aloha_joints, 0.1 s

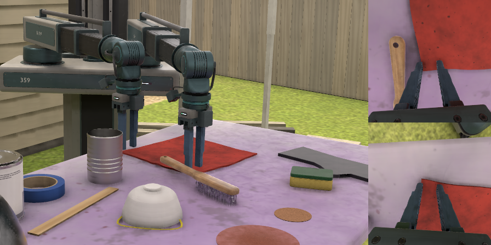R joints -31 102 136 0 -90 -17, 598 162 26, 0 0 -100, -74 67 0, 27. L joints 13 141 183 0 -90 35, 757 330 26, 0 0 -100, -74 67 0, 27. Torso joints 516. Camera 2162 264 465, -97 3 -23, 2 100 3
[0.221, 0.141, 0.183, -0.001, -1.571, 0.609, 0.34, -0.544, 0.102, 0.136, 0.001, -1.570, -0.290, 0.33, 0.516]

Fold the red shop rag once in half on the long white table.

[0.222, 0.141, 0.183, -0.001, -1.571, 0.608, 0.34, -0.544, 0.102, 0.136, 0.001, -1.570, -0.290, 0.33, 0.512]
